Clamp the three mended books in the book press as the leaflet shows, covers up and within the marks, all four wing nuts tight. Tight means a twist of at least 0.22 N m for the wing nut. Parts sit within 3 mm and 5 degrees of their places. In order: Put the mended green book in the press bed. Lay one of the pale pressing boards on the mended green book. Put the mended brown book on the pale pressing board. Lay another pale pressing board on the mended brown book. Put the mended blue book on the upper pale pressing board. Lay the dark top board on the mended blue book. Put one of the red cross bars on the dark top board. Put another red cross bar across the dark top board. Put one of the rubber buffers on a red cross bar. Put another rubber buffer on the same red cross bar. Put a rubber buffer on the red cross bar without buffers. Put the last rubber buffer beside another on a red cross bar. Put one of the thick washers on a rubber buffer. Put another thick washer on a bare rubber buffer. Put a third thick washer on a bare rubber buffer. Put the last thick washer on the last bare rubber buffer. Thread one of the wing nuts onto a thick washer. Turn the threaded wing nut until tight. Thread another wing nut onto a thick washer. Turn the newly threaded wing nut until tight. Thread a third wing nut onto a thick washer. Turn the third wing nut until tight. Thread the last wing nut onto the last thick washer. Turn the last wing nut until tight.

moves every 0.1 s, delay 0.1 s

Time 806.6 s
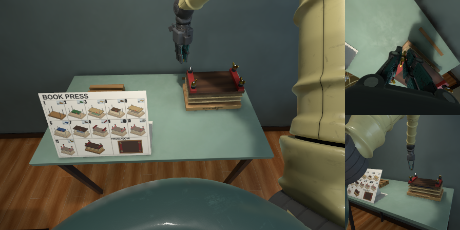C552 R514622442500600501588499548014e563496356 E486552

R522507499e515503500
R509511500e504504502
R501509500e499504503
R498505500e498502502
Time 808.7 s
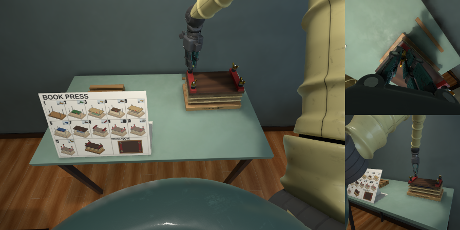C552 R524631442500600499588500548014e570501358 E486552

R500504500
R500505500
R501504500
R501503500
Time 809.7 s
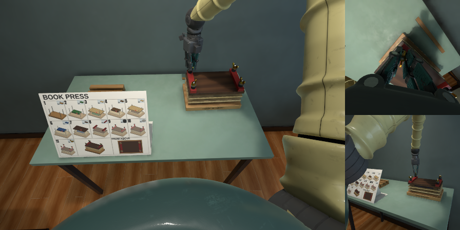C552 R524633442500600500588500547014e570501359 E486552

R500503500500532499500
R499503500500544499500e472492497
R499503500500549500500
R500503500500550500500
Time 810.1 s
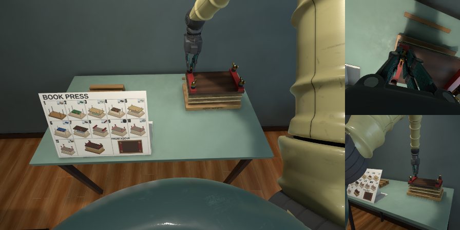C551 R524633442500600500600500495014e562498358 E486552

R500503500500550499500
R500503500500551499500
R500503500500550499500
R501503500500550500500e466499496
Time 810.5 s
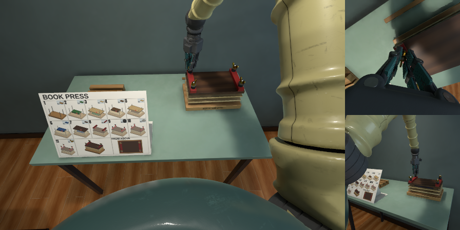C551 R524633442500600500569500428014e547495355 E486552

R500502500500550500500e467500496
R500502500500551499500e464502496
R500502500500550499500
R500502500500550499500
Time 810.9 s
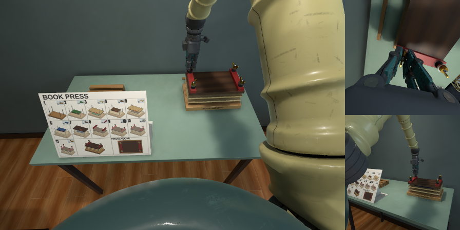C552 R524633442500600500500500400014e533494353 E486552

R500502500500550499500
R500501500500550500500
R500501500500551500500
R500501500500549499500
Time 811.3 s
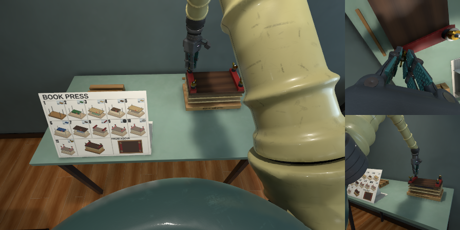C552 R524633442500600500431500427014e517496351 E486552

R499501500500537499500
R499500500500524499500
R500500500500512499500
R500500500500504500500
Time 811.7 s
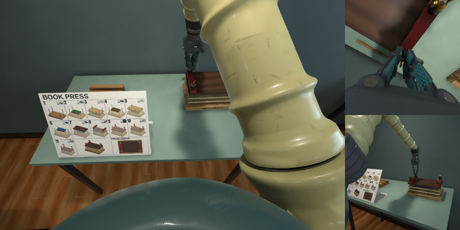C552 R524633442500600500405500468014e506500349 E486552

hold
hold
R499500500500500500540
hold
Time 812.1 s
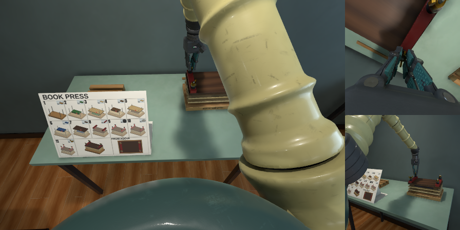C552 R524633442500600500405500470014e505501349 E486552

hold
hold
hold
hold
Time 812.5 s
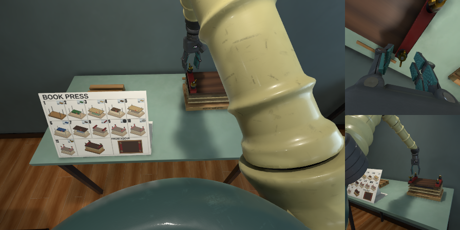C552 R524633442500600500405500470054e505501349 E486552

R500500500500496500500
R500500500500488500500e510496502
R501499500500475500500e519492503
R501499499500460500500e527490504
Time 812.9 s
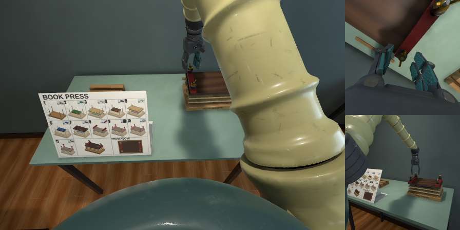C552 R524633442500600500410500457054e507500349 E486552

R500500499500451500500e533490504
R500500500500448500500e535492505
R500500500500448500500e536493505
R500499500500448500500e536494505
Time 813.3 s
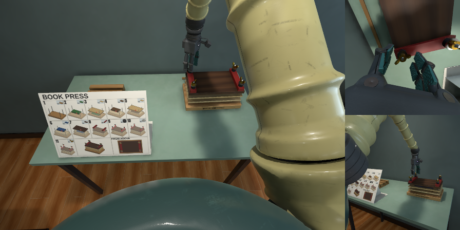C552 R524633442501600500463500407054e520496351 E486552

R500499500500448500500e536496506
R500499500499448500500e537498506
R500500500499448500500
R500500500500448500500
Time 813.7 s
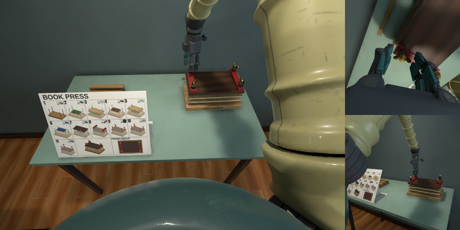C552 R524633442501600500541500409054e536494354 E486552

R500500500500449500500
R499500499500449500500
R499500499499448500500e539508506
R500500500499449500500e539510506
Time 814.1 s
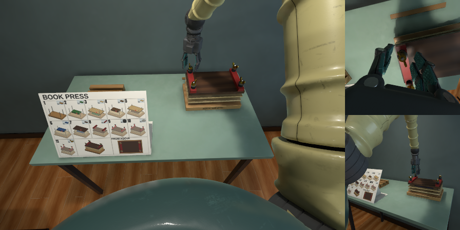C552 R524633442501600500594499466054e551495356 E486552

R501500500500448501500
R500500499500448500500
R499500499500449500500
R499500499500448500500
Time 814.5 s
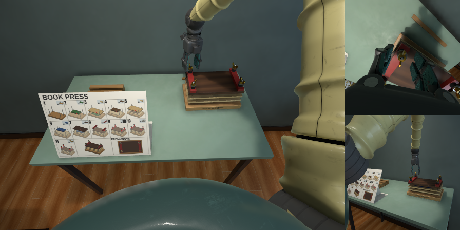C552 R524633442501600500590499544054e567500358 E486552

R500500500499448500500e531517505
R500500500499449500500e530519505
R500501500500449500500e527518504
R499500499500448500500e525518503
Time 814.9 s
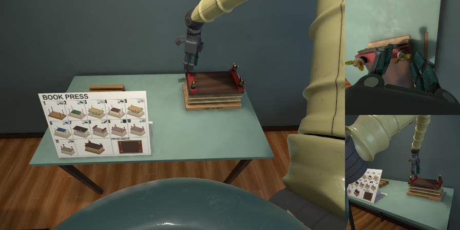C552 R524633442501600500531500595054e580507360 E486552

R498500499500448500500
R499500500500448500500
R500500500499448500500
R499499500499448500500e519518503
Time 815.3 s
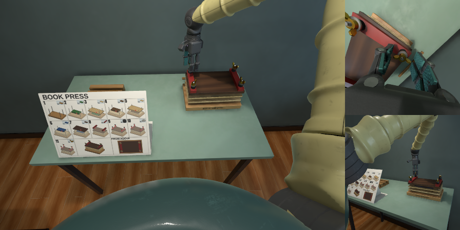C552 R524633442501600500453500588054e589515362 E486552

R499499500500449501500e518518502
R500499499500448501500e516516501
R499499499500448500500e514516501
R499500499500448500500e512515502
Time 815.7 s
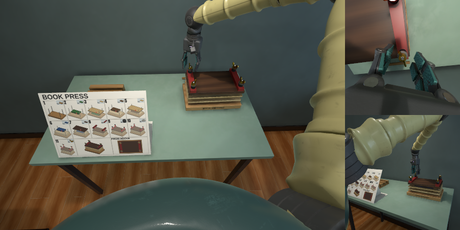C552 R524633442500600500404500527054e597522363 E486552

R499500499500456500500e510512502
R500499500500470500500e507508501
R500500499500482500500
hold
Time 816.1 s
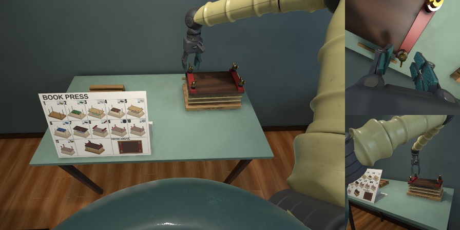C552 R524633442500600500405500470054e601527363 E486552

R500499500
R500499500
R500500500500500500460
R500500500500500500460
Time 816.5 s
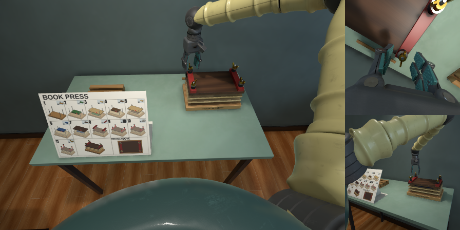C552 R524633442500600500406500467054e602528363 E486552

R499500499500500500460
R499499499500500500472
hold
hold
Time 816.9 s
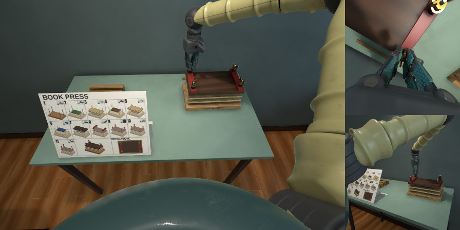C552 R524633442500600500406500467014e602528363 E486552

R500500500500505500500
R500500500500513500500
R499500500500525500500
R499501500500539500500e492491499
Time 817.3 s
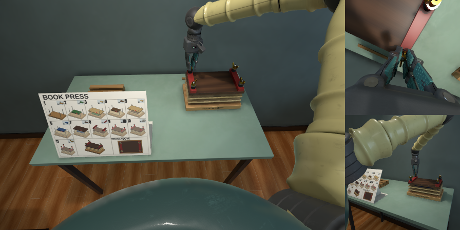C552 R524633442500600500402500481014e601527363 E486552

R500501500500549500500e490489499
R500501500500552500500e488486499
R500501500500551499500e486485499
R499501500500551499500e484485499
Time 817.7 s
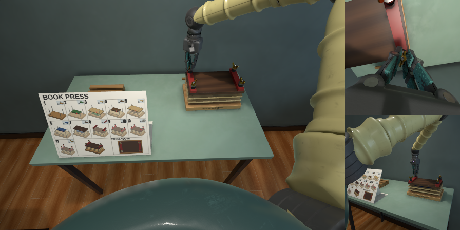C552 R524633442500600500415500552014e597522363 E486552

R500501500500552500500e483484498
R500501500500553500500e481483497
R500501500500552499500e480483497
R500501500500552499500e478483497
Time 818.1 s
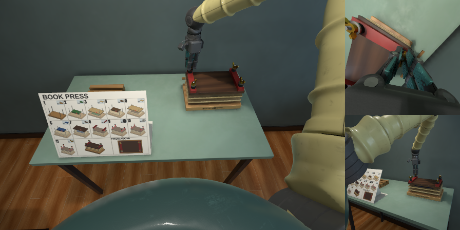C551 R524633442500600500477500597014e590514362 E486552

R500501500500552499500e476482497
R500501500500552499500e474483497
R500501500500551499500e473483497
R500501500500551499500e471484497
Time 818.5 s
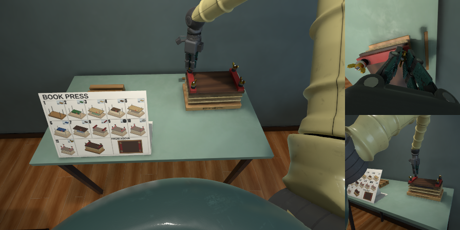C551 R524633442500600500554500584014e580507360 E486552

R499501500500552499500
R499501500500552499500
R499501500500552499500
R499501501500552499500
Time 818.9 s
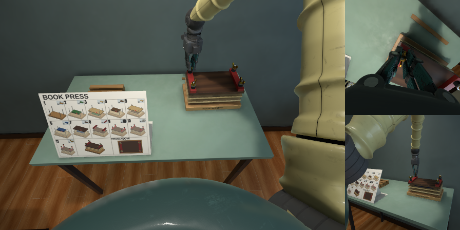C551 R524633442500600500598500520014e567500359 E486552

R499501501500552500500e467491496
R499501500500552500500e467493495
R499501500500552499500e464494495
R499500500500552499500
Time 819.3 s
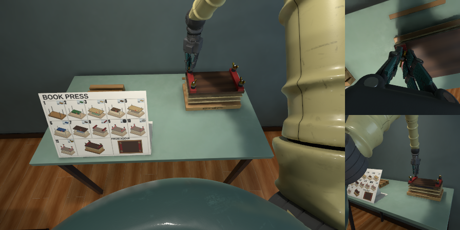C552 R524633442500600500583500443014e552496356 E486552

R499500499500551499500
R499500499500551499500
R499500499500552499500
R499500500500552499500e463502495
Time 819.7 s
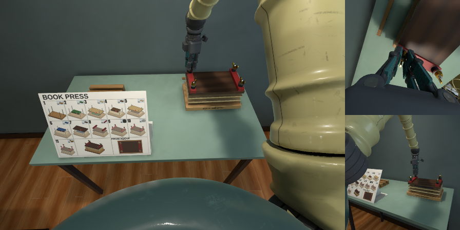C552 R524633442500600500518500402014e537494354 E486552

R499500500500552499500
R499500500500551499500
R499500500500551499500
R499500500500551499500
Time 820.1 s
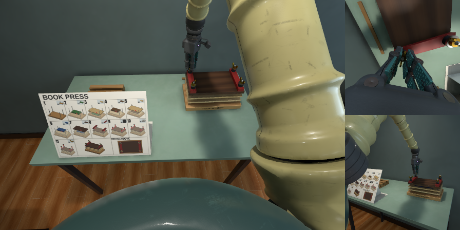C552 R524633442500600500442500419014e521496352 E486552

R500500500500544499500
R500500500500531499500
R500500500500518499500
hold
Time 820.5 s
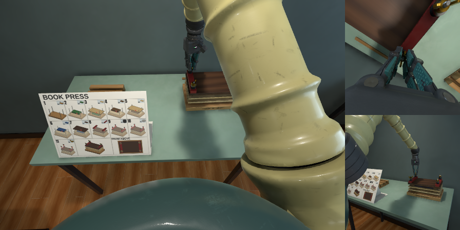C552 R524633442500600500407500465014e508500350 E486552

hold
hold
R500500500501500500540
hold
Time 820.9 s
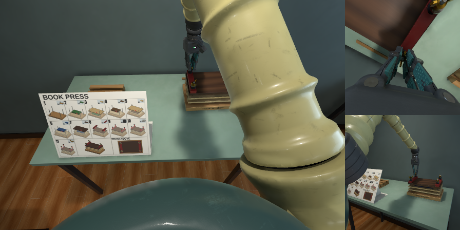C552 R524633442500600500406500467014e507501350 E486552

hold
hold
hold
hold
R500500500500495500500
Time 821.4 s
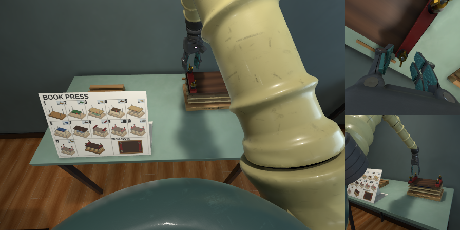C552 R524634442500600501405500467054e507500349 E486552

R500500500500488500500e511497502
R500500500500475500500e519494503
R500500500499460500500e527492504
R500499500499451500500e532491505
